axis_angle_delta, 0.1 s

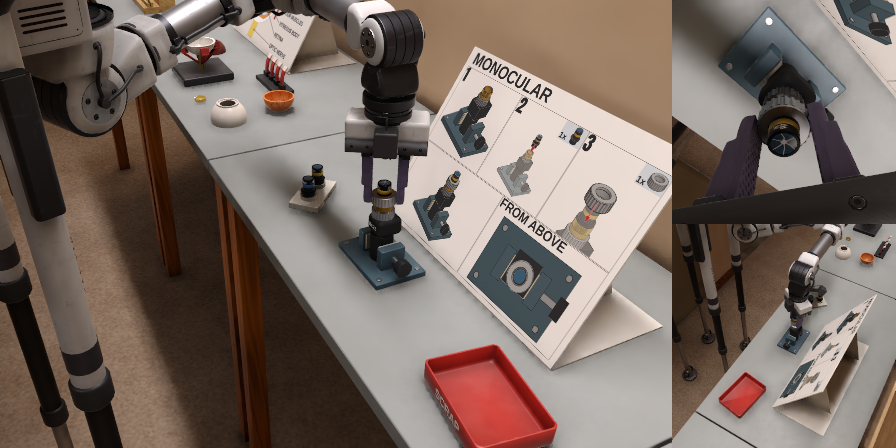R 530 -318 120, 0 0 -100, 67 -74 0, 35. Base. Camera -81 -909 613, 56 63 -54, 75 -66 1

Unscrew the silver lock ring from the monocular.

position: 0.2 0.1 0.2; rotation: 0.00 0.00 1.00 24.0; gripper: 0.0
